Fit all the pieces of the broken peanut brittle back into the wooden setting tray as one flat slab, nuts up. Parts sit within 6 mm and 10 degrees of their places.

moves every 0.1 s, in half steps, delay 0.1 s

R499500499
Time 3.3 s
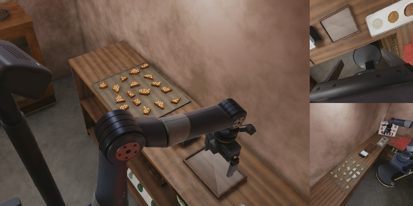C544 R552705389500600500549500413110e479625352

B500503500
B501510500
B502520500
B502530500
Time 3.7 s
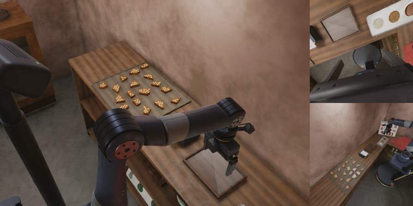C544 R550705392500600500549500413110e478625354

B502539500
R499498501 B503547500
B504554500
B505559501
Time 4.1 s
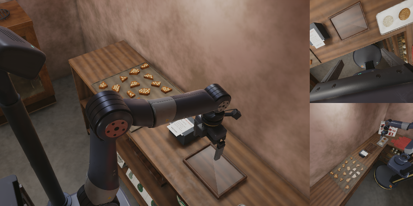C544 R542705408500600500549500413110e471625369

B505563501
B505566500
B505567500
B505566500
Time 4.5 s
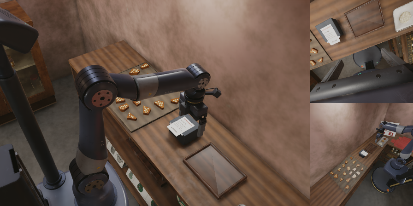C544 R530705435500600500549500413110e459625394

B504563500
B504560500
B504556500
B504549501
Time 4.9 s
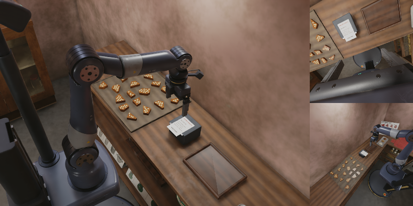C544 R518705460500600500549500413110e447625419

B503542501
B502533500
B502523500
B501513500
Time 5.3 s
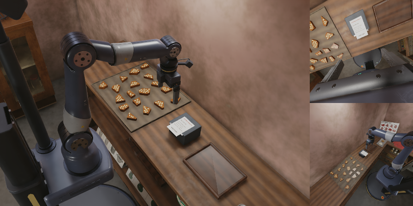C544 R511705475500600500549500413110e439625436

hold
hold
hold
hold
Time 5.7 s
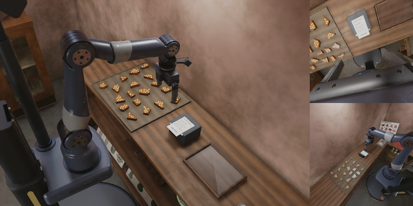C544 R510705477500600500549500413110e437625439

hold
hold
R497500500
R494502505500498500500
R489506512500494500500
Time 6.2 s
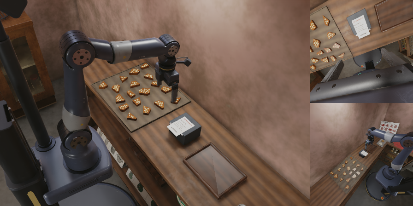C544 R510705477500600500549500413110e437625439

R483510518500492500500
R475512523500492500500
R467514529500488500460
R463518536500484500460
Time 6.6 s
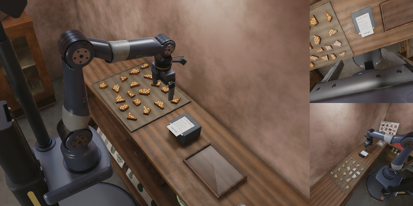C544 R505707482500600499555500416109e436625440

R458522543500482500465
R450522553503478500500
R444520558501474501500
R441522561500470500500
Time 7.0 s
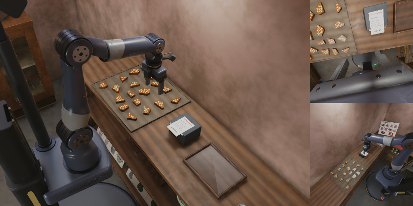C544 R495712493500600500567500426073e434625442

R440526562500468500500
R439526563501466501500
R439528563501466501500
R440528562501466501500
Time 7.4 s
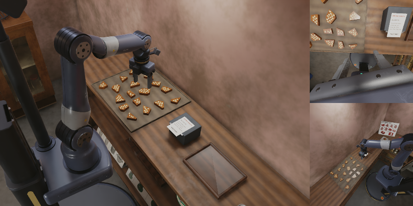C544 R482718507500600499584500445069e433626446

R440528562501464501500
R440526562503464500500
R440524559501466501500
R440522562500466500500
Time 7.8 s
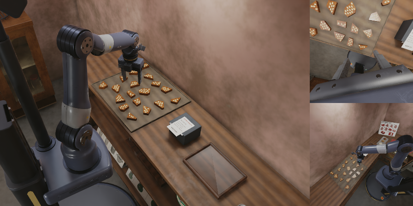C544 R468724521500600500595500470069e433627454

R444524561500466500500
R446526557501466501500
R449528554501466501500
R446530554503464500500
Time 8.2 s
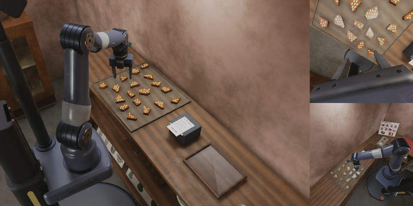C544 R456730535500600499600500495069e432630464

R445534555501464501500
R445534555501466501500
R446534557501466501500
R444536558500466500500
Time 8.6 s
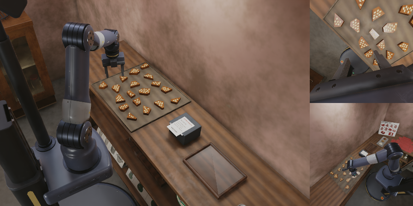C544 R444738547500600499597500522069e430635475

R444540558500466500500
R444544558503468500500
R444546558503468500500
R449548554501472501500
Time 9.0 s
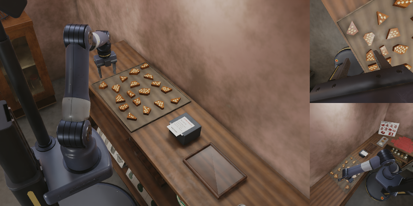C544 R431747561500600500588500547069e426643487

R454548547501474501500
R461550538501478501500
R470548527500482500500
R479546519501488499500
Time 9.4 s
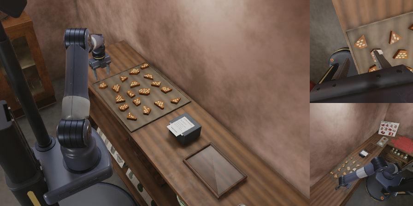C544 R422759571500600499578501562069e421653498

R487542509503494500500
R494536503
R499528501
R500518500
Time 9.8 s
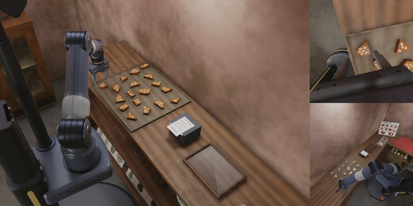C544 R419768573500600500575500566069e420660503

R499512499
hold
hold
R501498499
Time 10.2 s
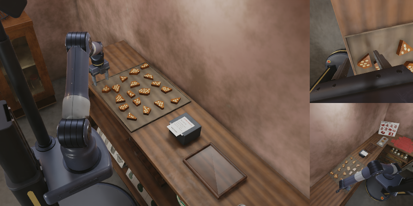C544 R419770573500600500575500566069e419661505

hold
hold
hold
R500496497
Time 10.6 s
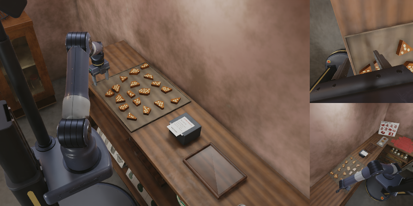C544 R419770573500600500575500566069e420661505

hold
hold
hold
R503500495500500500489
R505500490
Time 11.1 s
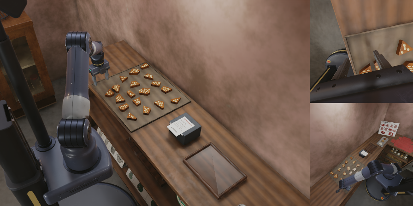C544 R419770573500600500575500566069e420661504

R508500485
R514500480
R518500473500502500500
R522498467
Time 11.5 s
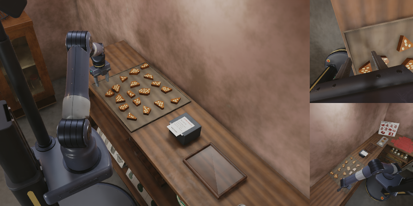C544 R422770570500600500575500566058e421659503

R526498463
R531500459500502500500
R528504462
R519506467
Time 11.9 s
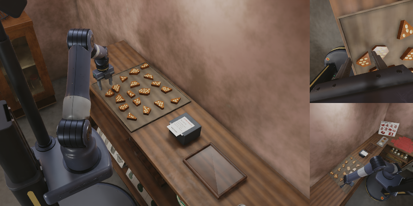C544 R428771561500600500576500564058e424655499

R516508473
R515510478500502500500
R509510486
R502508493
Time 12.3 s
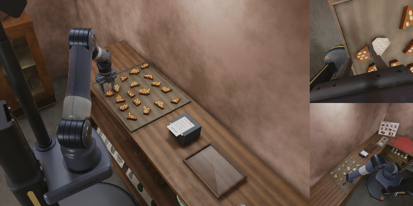C544 R431773556500600500577500564058e426653498

hold
hold
hold
R500502497
R500506497
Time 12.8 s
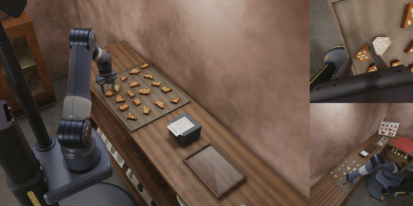C544 R431774556500600500577500564058e426653498

R500508497
R502510496
R502512496
R500512497
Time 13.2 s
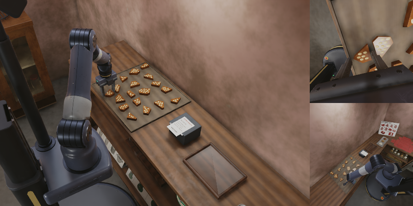C544 R431776556500600500577500564058e426654499

R500510500
R500506500
hold
hold
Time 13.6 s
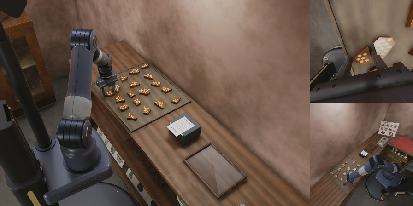C544 R431778556500600500577500564058e426656500

R500498497
hold
R500498497500500500495
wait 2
R501500499500500500495
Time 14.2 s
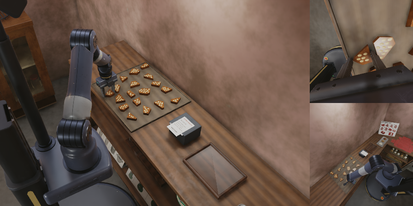C544 R431778556500600500577500564053e426656500

hold
R500500497500500500495
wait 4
R500494500
R500488500
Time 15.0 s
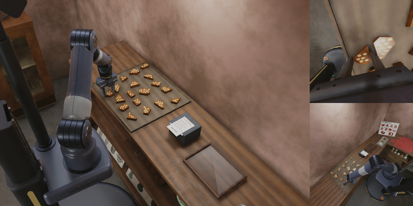C544 R431778556500600500577500564050e426656500

R499478499
R499468499
R503460497
R507454493500502500500
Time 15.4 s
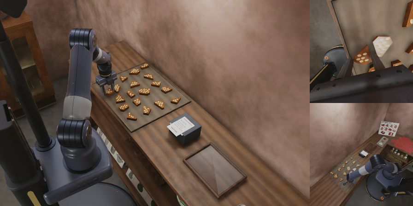C544 R431774556500600500577500564050e426653498

R515448484500508500500
R524444476500510500500
R536446462500512500500
R547452450500516500500
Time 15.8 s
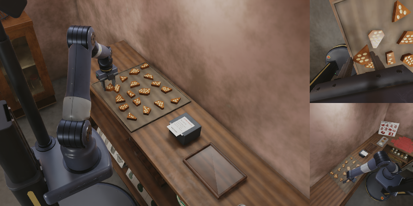C544 R434763553500600500580500560050e427647491

R557460444500518500500
R563470438499518499500
R564478434499520499500
R567484431500522500500
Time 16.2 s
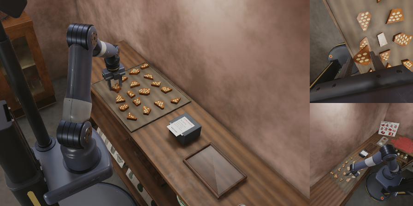C544 R446754541500600500587500549050e432639480

R568490429500520500500
R568492423499520499500
R569494424499522499500
R568498429500524500500
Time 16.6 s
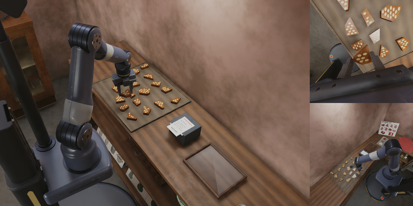C544 R461752525500600500594500535050e437634470

R569502427500524500500
R569504430499522499500
R570500429499524499500
R569496427499524499500
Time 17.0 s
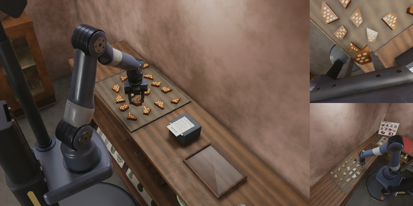C544 R477752510500600500598500517050e443632462

R570500429499524499500
R572504430500524500500
R572504433500524500500
R572500433499524499500
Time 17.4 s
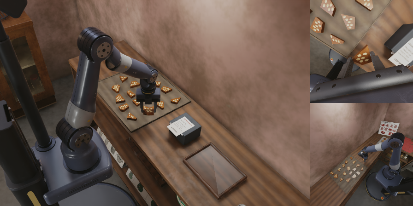C544 R492753494500600500600500499050e449632456

R570498432499526499500
R567500431499526499500
R569500433499524499500
R569500433500524500500
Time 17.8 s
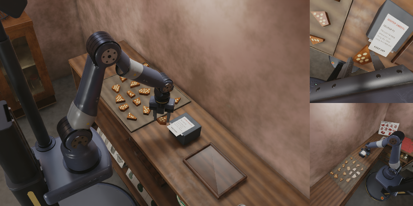C544 R508753479500600500598500479050e456633451

R570500429500524500500
R569500430499524499500
R570496432499524499500
R572494433500524500500
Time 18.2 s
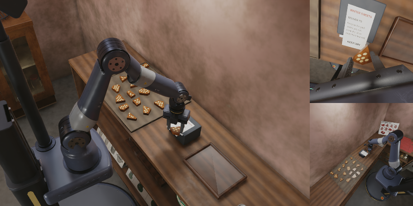C544 R523753464500600500592500461050e465636445

R569496433500524500500
R569498433499522499500
R570498432499522499500
R570498434499522499500
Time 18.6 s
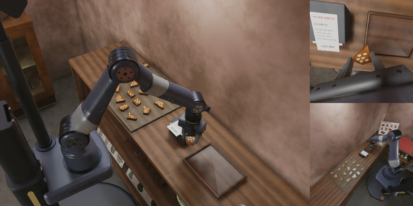C544 R539752449500600500584501446050e474641439

R567498434499522499500
R564498434500520500500
R566502433500520500500
R570510432499520499500
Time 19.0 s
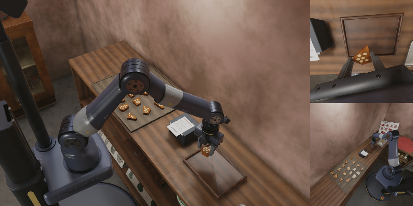C544 R554752435499600500574501432050e483649432

R566518433499518499500
R557526438499516499500
R545534451500514497500
R536542465501512499500
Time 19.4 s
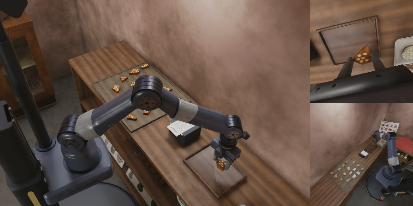C544 R569756420499600500563500423050e493660425

R522546477500508500500
R512546486499506499500
R506538492
R502530496
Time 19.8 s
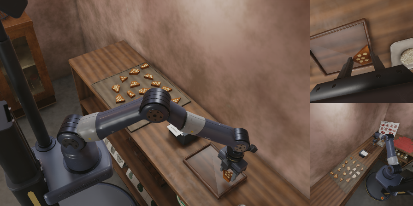C544 R575766414500600500558500418050e499670422

R499518499
R496510498
hold
R497500500
